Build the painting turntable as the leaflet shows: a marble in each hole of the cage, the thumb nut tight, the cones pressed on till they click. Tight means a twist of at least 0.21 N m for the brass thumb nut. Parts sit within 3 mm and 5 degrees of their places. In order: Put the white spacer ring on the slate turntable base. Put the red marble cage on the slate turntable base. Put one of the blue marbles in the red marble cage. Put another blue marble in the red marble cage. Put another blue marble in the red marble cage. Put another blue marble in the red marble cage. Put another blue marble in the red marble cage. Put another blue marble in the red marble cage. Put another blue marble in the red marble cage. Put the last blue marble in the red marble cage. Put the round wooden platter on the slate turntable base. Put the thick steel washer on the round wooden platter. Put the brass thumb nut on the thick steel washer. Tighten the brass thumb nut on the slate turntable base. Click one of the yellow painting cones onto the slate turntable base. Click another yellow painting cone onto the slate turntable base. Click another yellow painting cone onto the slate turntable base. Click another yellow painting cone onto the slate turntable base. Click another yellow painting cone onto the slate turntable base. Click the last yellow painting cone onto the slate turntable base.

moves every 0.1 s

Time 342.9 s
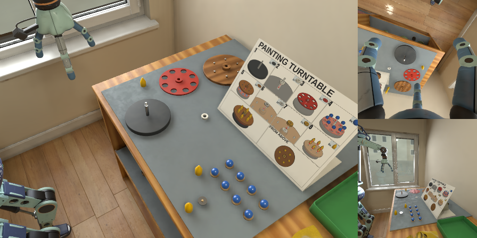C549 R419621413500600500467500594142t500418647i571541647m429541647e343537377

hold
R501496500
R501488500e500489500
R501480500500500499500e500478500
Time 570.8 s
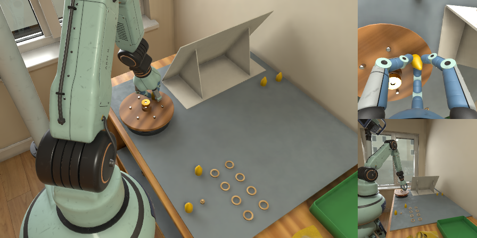C549 R472689444516595525598482503019t500481646i514508646m486508646e459550392

R500499500t500497500i502501500m498502500
R501487499t500496500i504502500m496502500
R504473497t500494500i506504500m494504500
R514465492501500499500m495503500
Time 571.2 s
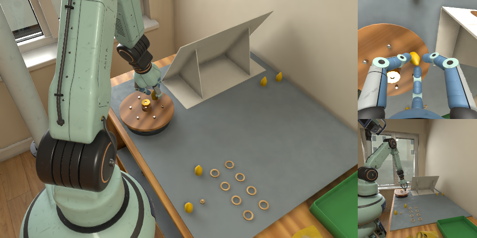C549 R472683443516595525598482503028t500476646i518511646m481511647e459546388

R526465487t500498500i504502501
R535469485501500500500
R541474486501500500500
R545478489501500499500
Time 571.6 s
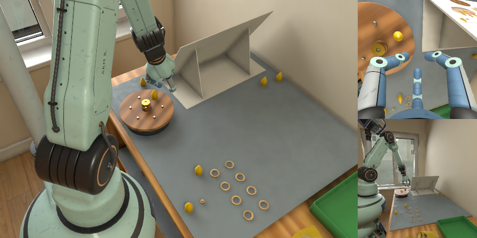C549 R486669437517595527598482503035t500474646i522513647m478513647e463538374

R549479491502500499500
R551484496
R553489501502501499500
R553494507
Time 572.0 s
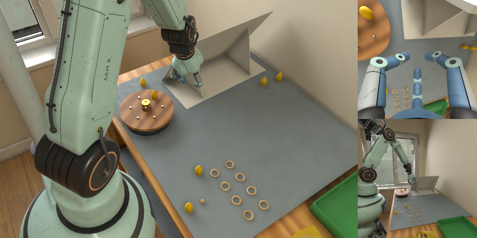C549 R508662435518594530598481501035t500474646i522513647m478513647e471536367

R553498511502500499500
R551503515502500499500
R549507518502500498500
R548510522502500498500
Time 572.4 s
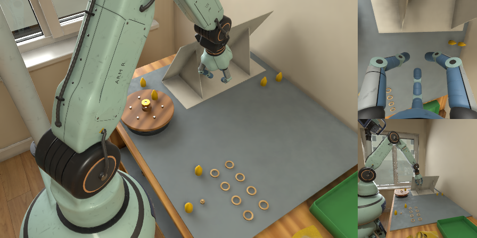C549 R531663441519593532598480501035t500474646i522513647m478513647e482543372

R545513525503500499500
R544516526503500499500
R543517526503501499500
R542518528
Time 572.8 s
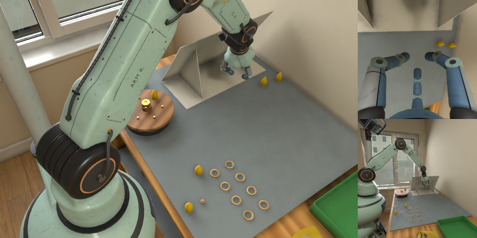C549 R551669451519592535598480499035t500474646i522513647m478513647e494556380

R542519528502500498500
R540521528503500498500
R539522527
R538524526502501499500
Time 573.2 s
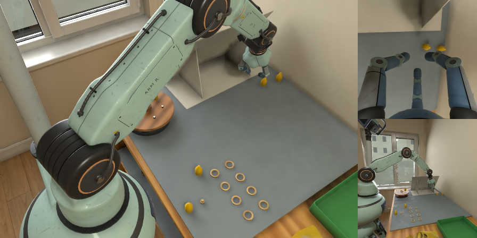C549 R569677463520591537598479499035t500474646i522513647m478513647e504574387

R536526525503501499500
R526527519
R516526512
R507517507
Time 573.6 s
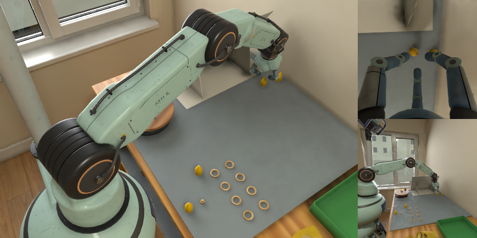C549 R581687470520590539598479497035t500474646i522513647m478513647e511596391

hold
R499500501501500499500
hold
hold
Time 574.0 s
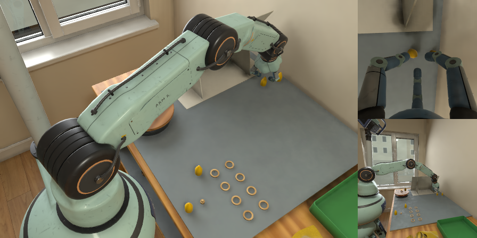C549 R581690471521589540597478497035t500474646i522513647m478513647e511597392

R500510501
R501520503
R502524505
R502522505
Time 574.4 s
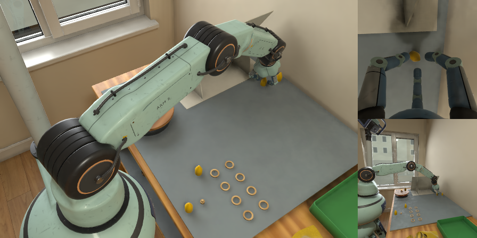C549 R582696472521589540598478497035t500474646i522513647m478513647e512604393

R501519504
R500513502500500499500
R500506501
hold
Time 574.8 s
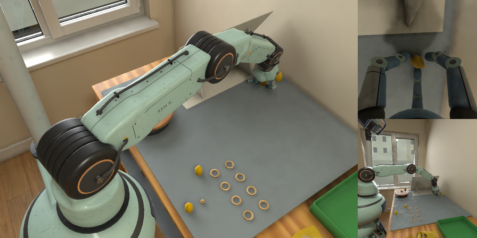C549 R582703474522589540597477497035t500474646i522513647m478513647e512610394

hold
Rt500504500i495497500m504497500
hold
Rt500504501i495497500m504497500
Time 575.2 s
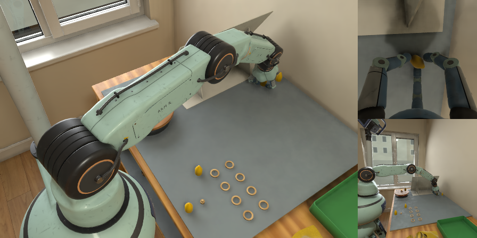C549 R582703474522589540597477497029t500477646i519511647m481511647e512610394

Rt500504501i495497500m504498500
Rt500505500i495497500m504498500
Rt500506500i499500500m502499500
R500501500t500502499i497499499m502499499
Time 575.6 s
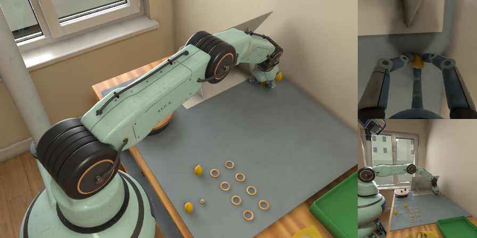C549 R582703474522589540597477497022t500482647i517510648m483510647e512610394

Rt500510495i485492492m514492493
Rt500519490i474485483m525486484
Rt500525485i468481475m531482476
Rt500524486m531482477
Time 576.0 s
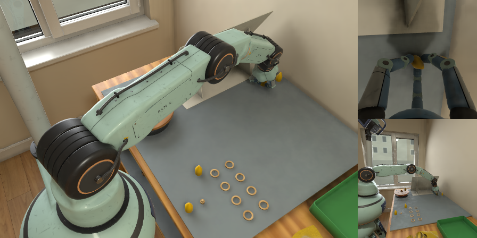C549 R582703474522589540597477497018t500484646i515508646m485509646e512610394

Ri469483476
R500499500i469483477
R500493499
R500486498
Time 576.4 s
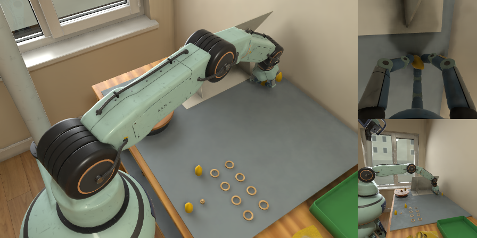C549 R582701473522589540597477497018t500484646i515508646m485509646e512608394

R498482497
R497482497
R498489498
hold
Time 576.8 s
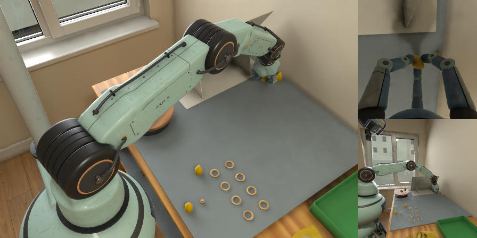C549 R581695472522589540597477497018t500484646i515508646m485509646e512601393

hold
R488493494499495500500
R475486488497491500500
R462484483496488500500
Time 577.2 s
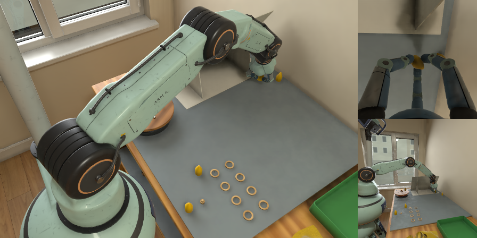C549 R574691469519590540597477506018t500484646i515508646m485509646e510593392

R455490480496485500500
R452492479496483500500
R451493479495481501500
R454494480495481501500
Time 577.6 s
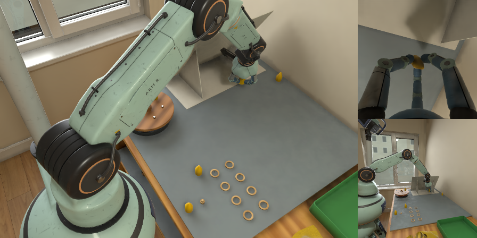C549 R553688460509592538592477532018t500484646i515508646m485509646e503575389

R456495481496481501500
R456495482497481501500
R458495482497481502500i468484477
R459496483498481502500
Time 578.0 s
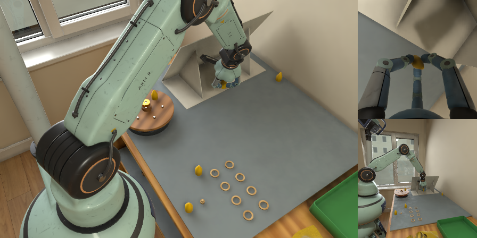C549 R537686454500593536581479554018t500484646i515508646m485509646e497564386

R459497484499481502500
R458497483499481501500
R458497481499481501500
R458497481500481502500
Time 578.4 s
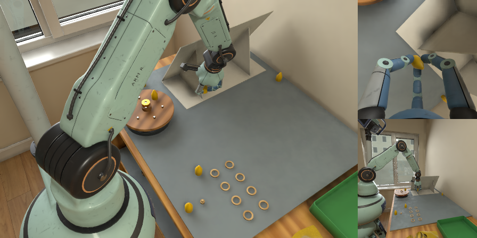C549 R516684445488594533560481577018t500484646i514508646m484509646e491557383

R457496481501481502500
R455496480501481502500
R452497479502482502500
R450498478502482502500
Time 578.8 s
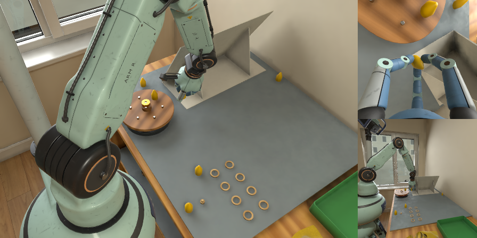C549 R495683436477592530537479591018t500484646i514508646m484509646e485551380

R453500478502484502500
R463504483502488502500
R472507488501491502500
R486505494500495501500
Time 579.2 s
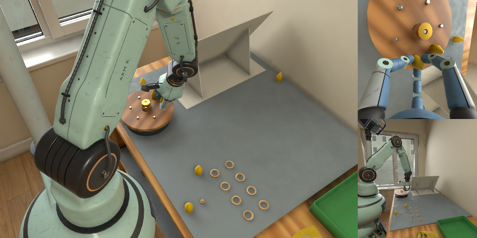C549 R480684430471591528522478595018t500484646i514508646m484509646e480548380

hold
hold
R500500500500500501500
Rt500523487i469484477m531484477
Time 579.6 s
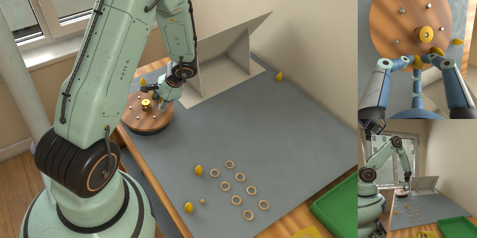C549 R479684430470591528521478595018t500484646i514508646m484509646e480548381

hold
R500501501
R500504503
R500506505500500499500
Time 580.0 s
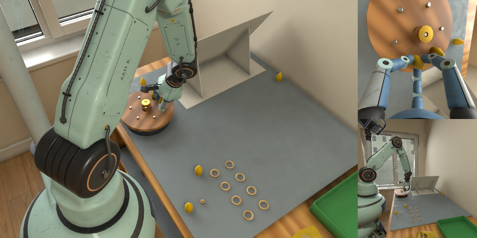C549 R479685431470591528521478595018t500484646i514508646m485509646e481549381

hold
hold
hold
R500502500
R500505501
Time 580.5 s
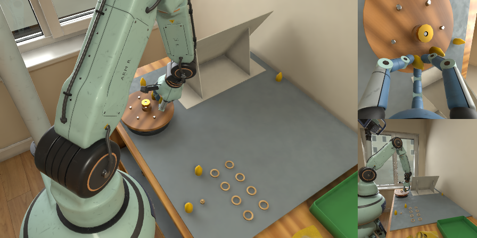C549 R479686431471591528521478595018t500484646i514508646m485509646e481550382

R500506501
R500505500
hold
hold
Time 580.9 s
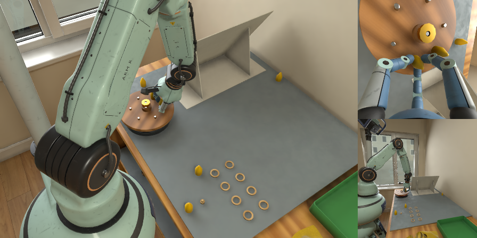C549 R479688432471591528521478595018t500484646i514508646m485509646e482551384

hold
R500502500
R500505501
R500506501
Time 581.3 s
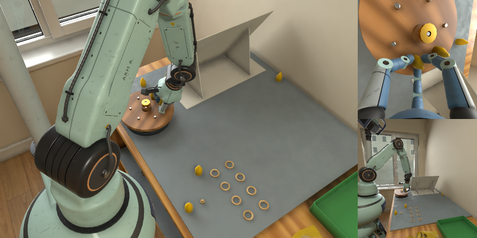C549 R479689431471591528521478595018t500484646i514508646m485509646e482552384

R500505500
R500505500
hold
hold
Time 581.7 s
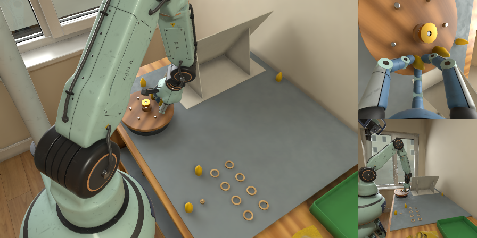C549 R479689432470591528521477595018t500485645i515509646m485510646e482552384

R500500500t500521488i468484477
R500495500
R500495500
hold
